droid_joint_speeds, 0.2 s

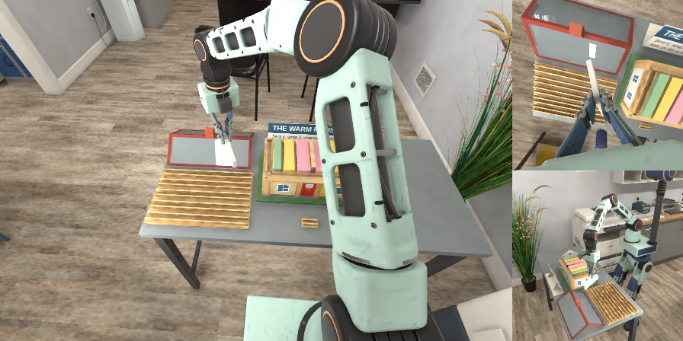R joints -8 47 34 76 -27 64 16, 555 281 197, 1 0 -100, 49 -87 0, 11. Torso joints 406. Base. Camera -4 141 730, 63 5 -78, 7 -100 0

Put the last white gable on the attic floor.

[0.17, -0.18, -0.14, 0.21, 0.17, -0.11, 0.43, 1.00, 0.000, 0.000, 0.000, 0.00]
